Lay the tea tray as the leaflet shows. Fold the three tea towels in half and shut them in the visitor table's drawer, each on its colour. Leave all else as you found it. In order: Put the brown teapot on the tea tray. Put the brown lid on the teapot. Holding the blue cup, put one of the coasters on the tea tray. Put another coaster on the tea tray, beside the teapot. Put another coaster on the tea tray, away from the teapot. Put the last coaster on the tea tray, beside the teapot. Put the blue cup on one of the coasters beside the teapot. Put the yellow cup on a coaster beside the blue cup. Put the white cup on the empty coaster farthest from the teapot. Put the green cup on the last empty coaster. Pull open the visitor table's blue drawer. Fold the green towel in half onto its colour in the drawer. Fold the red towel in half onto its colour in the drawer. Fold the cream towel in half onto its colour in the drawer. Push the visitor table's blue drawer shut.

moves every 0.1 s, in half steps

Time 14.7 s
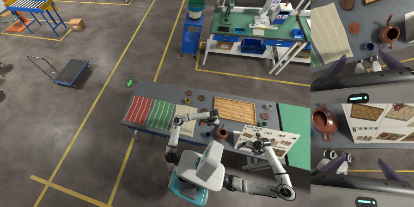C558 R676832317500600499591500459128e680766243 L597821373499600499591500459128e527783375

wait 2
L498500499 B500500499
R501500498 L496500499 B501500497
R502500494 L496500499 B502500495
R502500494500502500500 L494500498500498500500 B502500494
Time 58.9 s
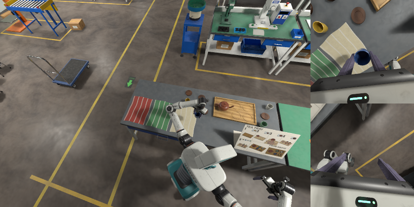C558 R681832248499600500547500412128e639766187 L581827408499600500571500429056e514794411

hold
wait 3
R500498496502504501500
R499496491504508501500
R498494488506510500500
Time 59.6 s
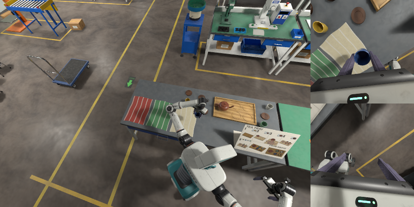C558 R681832247499600502544502410128e639767185 L581827408499600499571500429056e514794411

R498494488508512501500e487512480
R497492486509514504500e484514476
R496492483513516505500e485522473
R494494483515518506500e483528467
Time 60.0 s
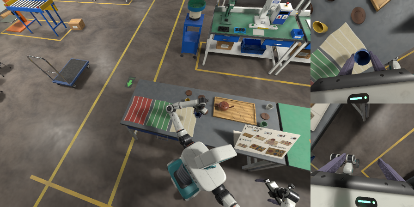C558 R681830244497599510534510407128e636771180 L581827408499600499571500429056e514794411

R491494484515520506500
R490494487516520509500
R488494491520520510500e487542469
R487496495521520513500
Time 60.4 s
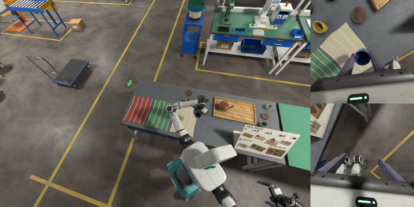C558 R678829241494597525518525405128e632780172 L581827408499600499571500429056e514794411

R485498500521518513500
R484498509522514515500
R483498515523512518500
R484498519521510517500e511562489
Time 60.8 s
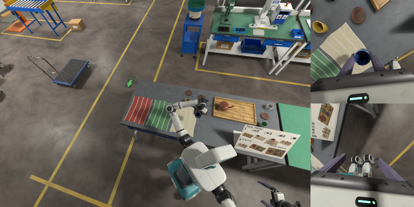C558 R675828243487590542503543410128e632793167 L581827408499600499571500429056e514794411

R482500523519506516500e519562497
R483500527517502517500e525558503
R483502532514498519500e533554509
R485506533510496517500e538552517
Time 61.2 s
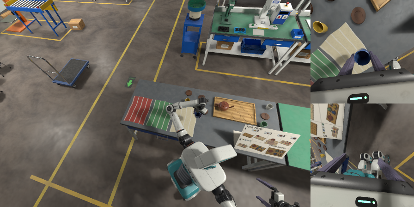C558 R671828249476581554494554416128e637806167 L581827408499600500571500430056e514794411

R490508535505496515500e542544523 Le501500498
R495512535498494510500e545538527
R496512537494494509500e551528535
R500514537490494504500e548516536
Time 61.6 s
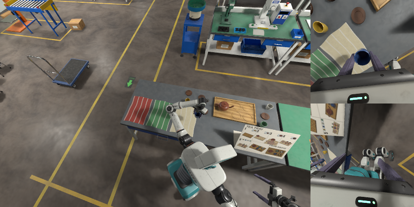C558 R669831257467578553492554416128e647814174 L581827408499600500571500429056e514794411

R504514532487496501500e543504537
R510514530484498498500e541494538
R513512527481498494500e541484538
R516510524479500494500e536480538
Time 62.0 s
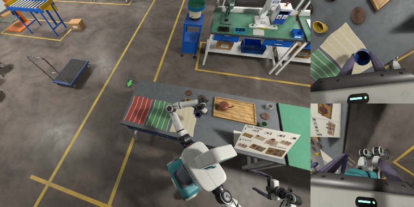C558 R671833263467585541495542410128e657813183 L581827408499600500571500430056e514794411

R518506520478502491500e532476539 Le500500500
R519504516479502487500e526470536
R521500513478504485500e522466532
R522496511478504485500e517462528
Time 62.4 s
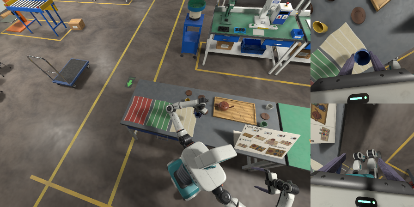C558 R676834267475593526496526404128e663807191 L581827408499600500571500430056e514794411

R521494506480504486500e516464530
R522492504480506486500e511464526
R521492502483508484500e506462522
R520490499484506485500e503466519
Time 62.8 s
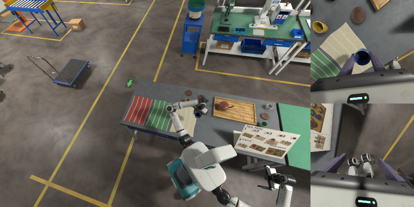C558 R680833268486598512494512401128e666798197 L581827408499600500571500430056e514794411

R519488497486506486500e502470516
R517488496487506488500e501474513
R515490495489506489500e500478511
R512492498493504491500e499480508
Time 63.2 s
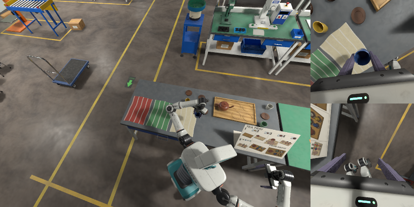C558 R684830268496600503490503401128e666792200 L581827408499600500571500429056e514794411

R507494499494502493500e500488506
R505496498497502497500
R503498499
hold
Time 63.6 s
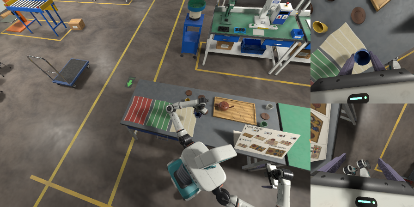C558 R685829267499600500489500401128e666791201 L581827408499600499571500429056e514794411

hold
B500500501
B496500507
B488500518
B480500530
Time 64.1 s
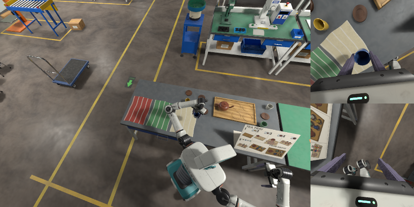C558 R684829269499600500491500400128e666791203 L576827407499600499573501431056e509794409

R497498501 L496498500 B474499540
B468498549
L498500499 B462498557
R498498499 B458498564
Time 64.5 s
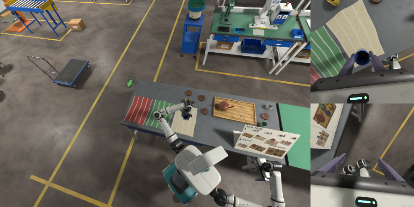C558 R673829281499600500506500400128e665791212 L545827401499600499582500443056e479794393

B454497569
R499500502 B452497573
R500500500 L499498497 B450496576
B450496577
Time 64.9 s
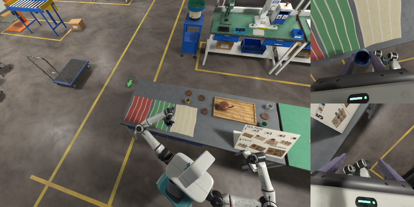C558 R652829294499600500528500404128e660791226 L501827382500600499593500463056e438795359

B451496576
B453497573
B455497569
B459498563
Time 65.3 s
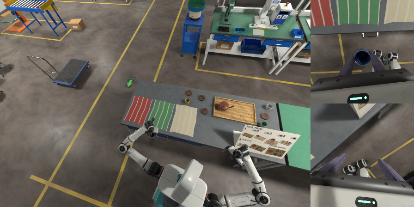C558 R629829303499600500549500413128e653791238 L462827354500600499599500485056e406795318

B464498555
B469498547
R503502499 B475499538
L502500501 B482500528
